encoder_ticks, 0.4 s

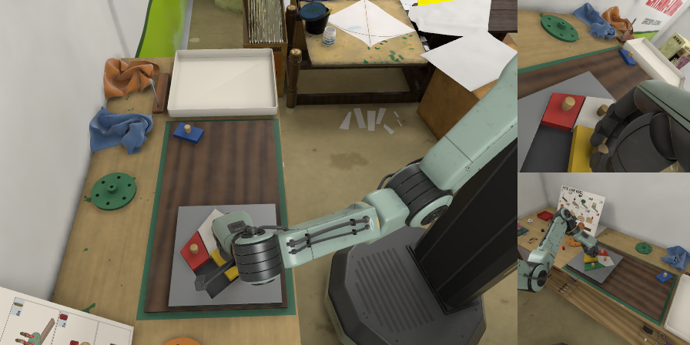R joints -9 25 79 -38 -105 87, 647 -35 76, 1 0 -100, 5 -100 0, 6, tips 20 45 147, 31 69 149, 8 71 149, -14 52 68. Torso joints 655. Camera 695 332 876, -17 -57 -80, -96 29 0
1944,2334,2948,1612,855,3032,6,20,45,147,31,69,149,8,71,149,-14,52,68,655

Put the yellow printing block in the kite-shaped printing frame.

1933,2326,2949,1594,870,3029,0,20,55,144,30,64,147,8,64,146,-14,52,68,655
